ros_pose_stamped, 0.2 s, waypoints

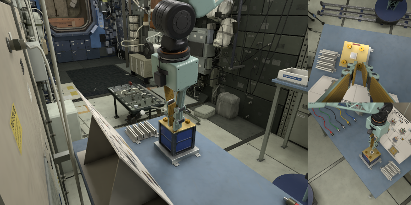R 899 -243 975, -14 -13 -98, -7 99 -12, 16. Camera 1262 250 1327, -45 -79 -42, -87 50 -1
pose: {position: {x: 0.8993, y: -0.2429, z: 0.9750}, orientation: {x: 0.032, y: -0.995, z: 0.062, w: 0.074}}
gripper: {position: 0.0161}

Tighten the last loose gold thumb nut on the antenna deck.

pose: {position: {x: 0.8996, y: -0.2420, z: 0.9753}, orientation: {x: 0.033, y: -0.995, z: 0.062, w: 0.071}}
gripper: {position: 0.0264}
